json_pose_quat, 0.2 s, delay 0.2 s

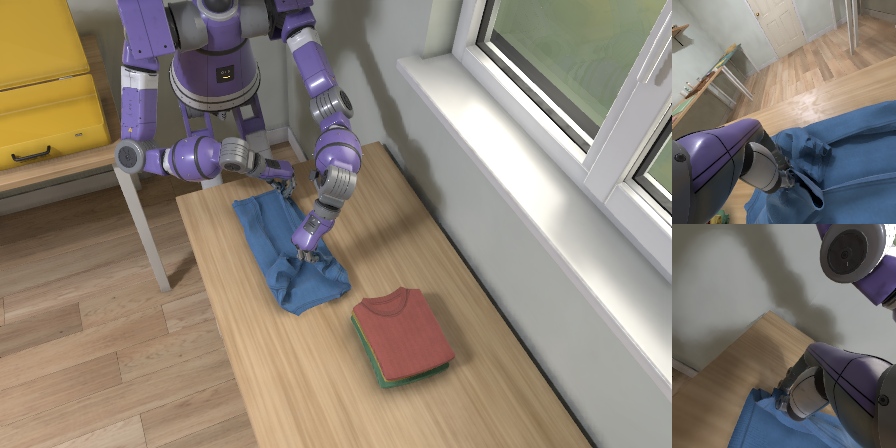R 364 52 841, 0 10 -99, 7 99 10, 0, tips 14 40 123, 22 52 126, 2 50 125, -13 47 121. L 626 29 878, -5 10 -99, -39 91 11, 0, tips 15 -38 125, 21 -51 126, 5 -50 125, -12 -47 122. Base. Camera 1406 -272 2013, -57 27 -77, 39 92 3
{"right": {"position": [0.364, 0.052, 0.841], "rotation": [0.001, -0.033, -0.998, -0.052], "gripper": 0.000, "thumb": [0.014, 0.040, 0.123], "index": [0.022, 0.052, 0.126], "middle": [0.002, 0.050, 0.125], "ring": [-0.013, 0.047, 0.121]}, "left": {"position": [0.626, 0.029, 0.878], "rotation": [0.015, 0.200, -0.978, -0.056], "gripper": 0.000, "thumb": [0.015, -0.038, 0.125], "index": [0.021, -0.051, 0.126], "middle": [0.005, -0.050, 0.125], "ring": [-0.012, -0.047, 0.122]}, "base": [0.000, 0.000, 0.000]}

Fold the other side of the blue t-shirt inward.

{"right": {"position": [0.363, 0.038, 0.830], "thumb": [0.020, 0.075, 0.105], "index": [0.018, 0.026, 0.113], "middle": [0.005, 0.039, 0.119], "ring": [-0.013, 0.048, 0.121]}, "left": {"position": [0.626, -0.004, 0.848], "rotation": [0.013, 0.211, -0.976, -0.061], "thumb": [0.020, -0.079, 0.103], "index": [0.018, -0.026, 0.113], "middle": [0.005, -0.039, 0.119]}}
